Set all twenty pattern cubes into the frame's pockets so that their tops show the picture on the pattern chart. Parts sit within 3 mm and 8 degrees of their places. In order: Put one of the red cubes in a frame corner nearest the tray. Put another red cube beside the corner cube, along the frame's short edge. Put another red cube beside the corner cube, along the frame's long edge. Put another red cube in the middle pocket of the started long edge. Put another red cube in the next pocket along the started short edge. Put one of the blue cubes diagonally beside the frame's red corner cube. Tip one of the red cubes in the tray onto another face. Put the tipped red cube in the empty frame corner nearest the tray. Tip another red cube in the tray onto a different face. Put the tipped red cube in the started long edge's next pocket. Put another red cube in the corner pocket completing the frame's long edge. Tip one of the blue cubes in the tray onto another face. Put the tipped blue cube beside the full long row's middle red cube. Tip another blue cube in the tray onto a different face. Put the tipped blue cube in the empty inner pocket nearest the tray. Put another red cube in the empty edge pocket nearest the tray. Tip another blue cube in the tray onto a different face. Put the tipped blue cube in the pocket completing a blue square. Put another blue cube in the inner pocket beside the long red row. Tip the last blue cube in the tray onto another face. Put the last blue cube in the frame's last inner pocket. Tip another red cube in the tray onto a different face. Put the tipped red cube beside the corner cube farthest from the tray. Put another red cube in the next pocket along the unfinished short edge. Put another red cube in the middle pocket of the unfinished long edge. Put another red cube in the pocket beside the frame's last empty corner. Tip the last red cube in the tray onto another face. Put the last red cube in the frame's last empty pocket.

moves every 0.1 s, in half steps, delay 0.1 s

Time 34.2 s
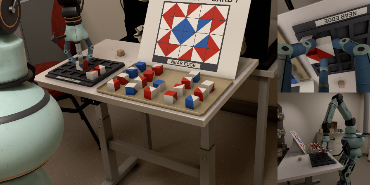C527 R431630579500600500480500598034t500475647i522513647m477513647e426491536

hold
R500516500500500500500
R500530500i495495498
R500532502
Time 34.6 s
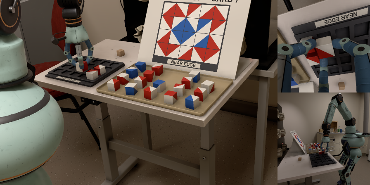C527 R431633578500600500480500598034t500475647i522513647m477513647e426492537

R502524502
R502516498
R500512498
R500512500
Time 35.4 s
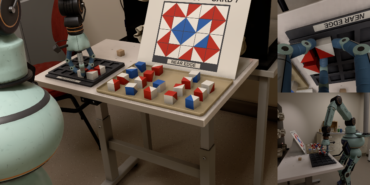C527 R431639578500600500480500598034t500475647i522513647m478513647e427498541

R500500502t500504499i496497498m504498498
R500500504t500501500i499499500m501499500
Rt500499500i501501500m499500500
Rt500497500i503502500m497502500
Rt500496500i504502500m496503500
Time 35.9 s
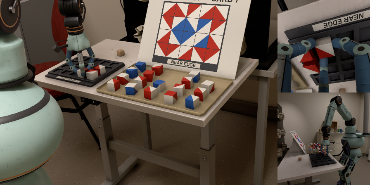C527 R431639579500600500480500598036t500474647i523513647m477513647e427498541

hold
Ri502501500m498501500
R500496500
R500478500
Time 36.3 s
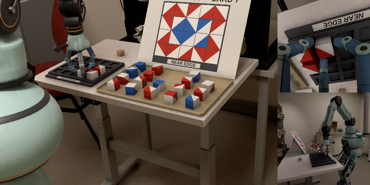C527 R431639579500600500480500598044t500470647i526515647m473516647e427498541

R502460498
R517462491500508500500
R537476485498516500500
R566484476498528500500
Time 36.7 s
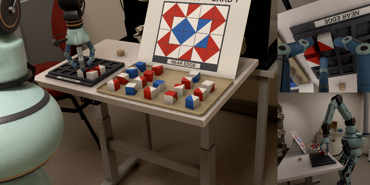C527 R432633578500600500482500598045t500470647i526515647m473515647e427493537

R591488466500538500500
R610490458500546500500
R619492452500550500500
R621494452500552498500
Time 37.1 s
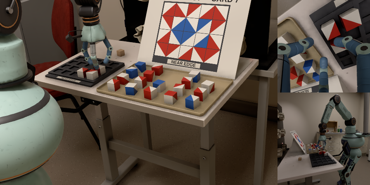C527 R451630572500600500509500600045t500470647i526515647m473515647e437491532

R621498452500552498500
R623500453500552498500
R625502453500552500500
R623504453498550500500
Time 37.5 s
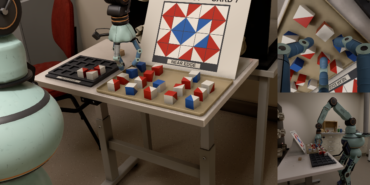C527 R478629561500600500547500588045t500470647i526515647m473515647e451492525

R623506453498548498500
R623510453500548498500
R621512452500546498500
R608514457500540498500
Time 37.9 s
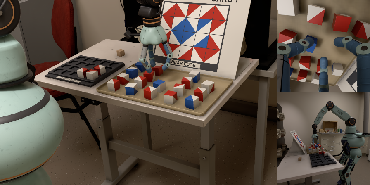C527 R504631551499600500576501565045t500470647i526515647m473515647e465498518

R587516466500532498500
R562516475500522498500
R539514485500512498500
R519508494500506498500
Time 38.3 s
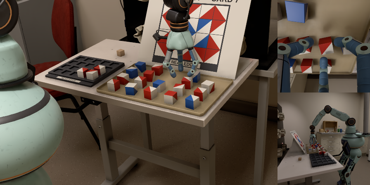C527 R524634543499600500589500545045t500470647i526515647m473515647e475506513

hold
R500500500
hold
R500502500
R500514500
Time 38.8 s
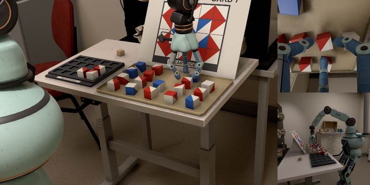C527 R526635542500600500591500542045t500470647i526515647m473515647e476507512

R500526500
R500528500
R500522502
R500512502
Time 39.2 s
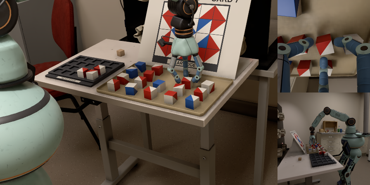C527 R526639542500600500591500542045t500470647i526515647m473515647e477510513

hold
hold
Rt500506500i495497500m505497500
hold
Rt500506500m505497500
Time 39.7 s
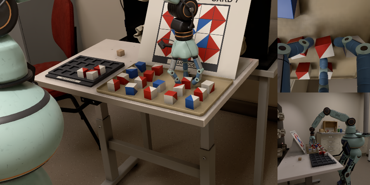C527 R526641543500600500591500543043t500471647i526515647m474515647e478512513

Rt500504500
Rt500505498i495497498m505497498
Rt500505497i493496497m507496497
R500498500
R500482500
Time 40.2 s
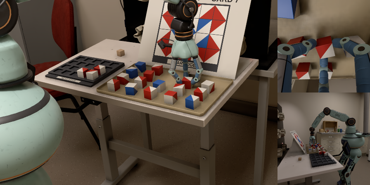C527 R526641543500600500591500543035t500476647i523513647m477513647e478512513

R496466500500498500500i494497498
R483462507500494500500
R463470515500488502500
R437474527498480500500
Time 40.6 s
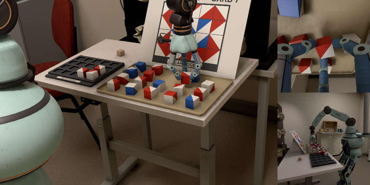C527 R525635543500600500590500544034t500476646i522513647m478513647e475507513

R414474537498472500500
R396476543500466502500
R385480546500462502500
R379484549500458500500
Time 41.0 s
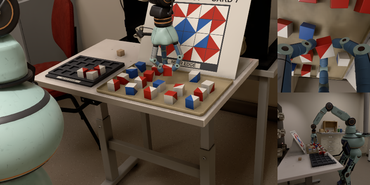C527 R507630550500600500579500561034t500476646i522513647m478513647e466498517

R381486550500458500500
R379488549500456502500
R381490550500456502500
R381494548500456502500
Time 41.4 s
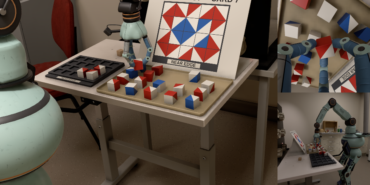C527 R481627561501600500556500583034t500476646i522513647m478513647e452491523

R383496548500456502500
R381498550500454502500
R383502548500454502500
R381506550500454502500
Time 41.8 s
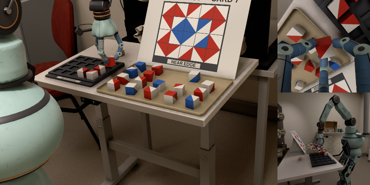C527 R456625571501600500525500597034t500476646i522513647m478513647e438488529

R383508548502454502500
R396512543502460502500
R415514535500468500500
R438518525500478500500
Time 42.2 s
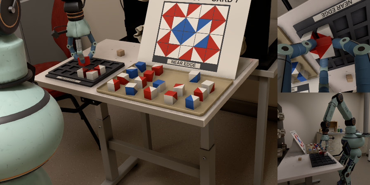C527 R431627581500600500492500600034t500476646i522513647m478513647e425490536

R462518517502486502500
R483512509
R496502502500498500500
R500500500500500500500
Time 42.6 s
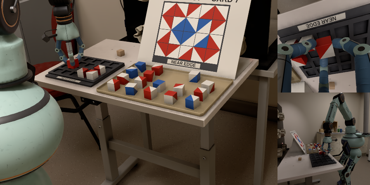C527 R421631585500600500480500598034t500476646i522513647m478513647e420493539

hold
hold
R502516498504500498500
R500530496506500499500
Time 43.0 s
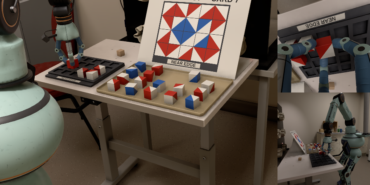C527 R421631585500600500480500598034t500476646i522513647m478513647e420493539

R500530496504502498500
R500522498
R500518500
R500514500
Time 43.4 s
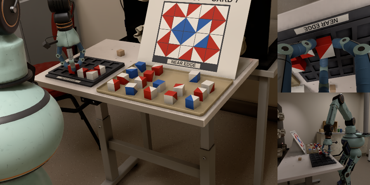C527 R422636585501600503481497598034t500476646i522513647m478513647e420497541

R500512500
R500510500
hold
Rt500504499i495496498m506495497
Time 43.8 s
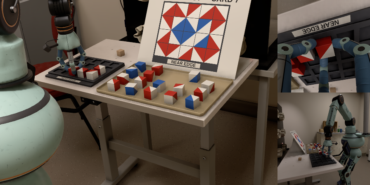C527 R422639585501600503481497598034t500476646i522513647m478513647e420499543

hold
hold
R500500502t500503499i497498499m503498499
Rt500501499i500501500m500501500
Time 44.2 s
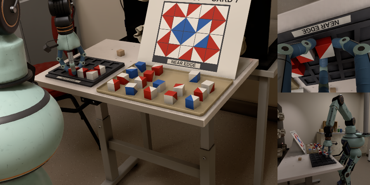C527 R422639585501600503481497598035t500475647i523512647m478512646e420499543

R500500502t500498500i502502500m498502500
Rt500496500i504503500m496502500
Rt500496500
Ri502501500
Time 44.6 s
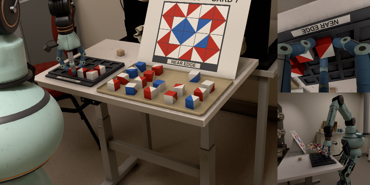C527 R422639585501600503481497598039t500473647i525514647m476514647e420499543

R500496500
R500478500t500499500
R502458498
R515462489500498500500
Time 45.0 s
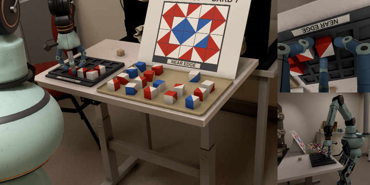C527 R422637585501600503481497598044t500470647i527515647m474515647e420498542

R534476479498496500500
R561486467498494500500
R580490455498494500500
R597490444500494500500
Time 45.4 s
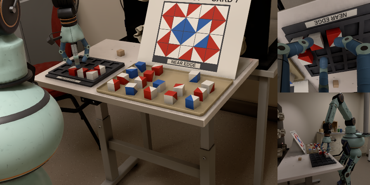C527 R429631581501600503478498598045t500470647i527515647m473515647e424492537

R608492439500492500500
R612494436498492500500
R610496437496494500500
R610498437498494500500
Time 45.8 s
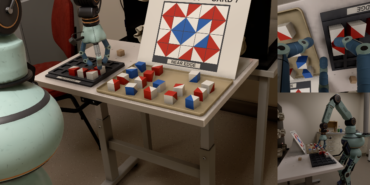C527 R451629568501600503473498596045t500470647i527515647m473515647e437489530

R612500438498494498500
R612502436498494498500
R612504436498494500500
R612506438498494500500
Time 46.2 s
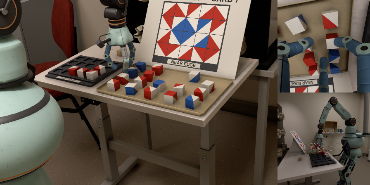C527 R475629555500600502469498595045t500470647i527515647m473515647e451489522

R612508438498492498500
R610508437498492498500
R608510439498492498500
R597514444498490498500
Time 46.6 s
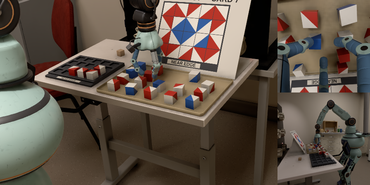C527 R499631541500600501464499593045t500470647i527515647m473515647e464493514

R580516453498490500500
R557514467
R536514481498496498500
R515508491
